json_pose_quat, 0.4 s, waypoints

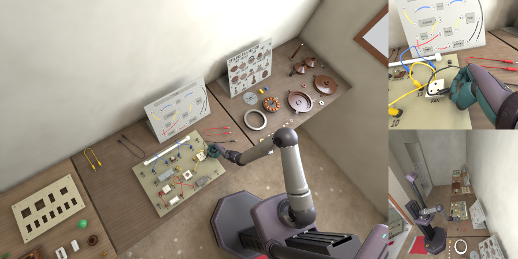R 525 243 27, 6 70 -72, 100 -10 -1, 0, tips 17 42 105, 19 51 107, 7 45 63, -10 43 56, -22 42 51. Base. Camera 206 566 1323, 35 -20 -91, -31 -95 9
{"arm": {"position": [0.525, 0.243, 0.027], "rotation": [0.256, -0.686, -0.622, -0.277], "gripper": 0.000, "thumb": [0.017, 0.042, 0.105], "index": [0.019, 0.051, 0.107], "middle": [0.007, 0.045, 0.063], "ring": [-0.010, 0.043, 0.056], "little": [-0.022, 0.042, 0.051]}, "base": [0.000, 0.000, 0.000]}

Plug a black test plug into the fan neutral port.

{"arm": {"position": [0.525, 0.244, 0.026], "thumb": [0.020, 0.058, 0.094], "index": [0.023, 0.034, 0.095], "little": [-0.021, 0.042, 0.051]}}
